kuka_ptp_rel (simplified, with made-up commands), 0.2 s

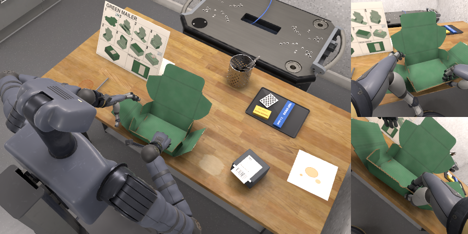R joints 13 28 -58 122 -4 -72 55, 402 -26 798, 10 14 -99, 96 23 13, 0, tips 16 40 124, 21 53 125, 5 51 125, -12 49 121, -27 48 109. L joints 35 67 -67 134 24 -48 98, 417 139 891, 2 -56 -83, -99 -12 6, 96, tips 15 37 106, 21 -130 106, 4 -130 108, -12 -131 104, -30 -124 84. Torso joints 707. Base. Camera -102 -491 2063, 45 32 -83, 59 -81 0

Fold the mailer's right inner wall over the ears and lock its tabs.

R: PTP_REL {A1 -2.94, A2 -3.74, A3 -0.23, A4 0.33, A5 -7.43, A6 -5.47, A7 4.40}
R: GRIP(0.2)
